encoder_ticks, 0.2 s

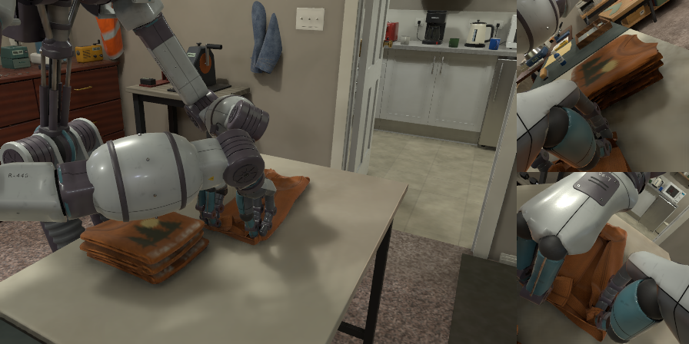R joints 41 41 -46 103 72 -65 -44, 557 -101 24, 0 1 -100, 13 99 1, 0, tips 22 52 151, 29 71 154, 6 66 152. L joints 33 23 -47 110 60 -76 -45, 445 -80 24, -1 -6 -100, 14 99 -6, 0, tips 23 -52 151, 32 -70 154, 6 -68 153. Torso joints 539. Base. Camera 828 -878 515, -30 87 -39, 94 33 1
2511,2513,1520,3225,2870,1314,1547,0,22,52,151,29,71,154,6,66,152,2427,2315,1512,3296,2731,1187,1531,0,23,-52,151,32,-70,154,6,-68,153,539,0,0,2048

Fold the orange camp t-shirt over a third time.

2521,2511,1517,3235,2862,1300,1567,0,25,78,139,29,50,145,6,61,149,2432,2318,1515,3307,2735,1179,1541,0,26,-78,139,29,-50,146,6,-59,149,539,0,0,2048
